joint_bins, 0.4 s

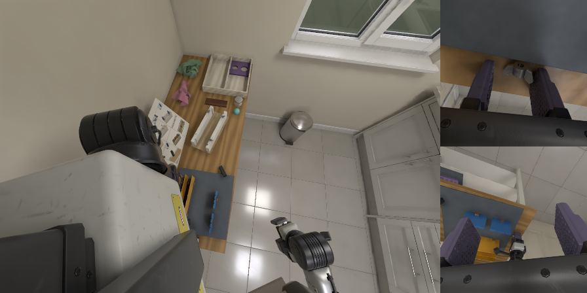R joints 49 39 -77 125 57 -96 81, 357 -130 1190, 0 0 -100, 0 -100 0, 94. L joints -6 3 -93 74 -7 -71 -21, -35 -71 862, 0 0 -100, 89 -45 0, 46. Torso joints 764. Base. Head 70 69. Camera 179 53 1807, 12 34 -93, 94 -34 0

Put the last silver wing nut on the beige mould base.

128 128 128 128 128 128 128 255 128 128 128 129 129 127 128 0 128 128 128 128 128 128
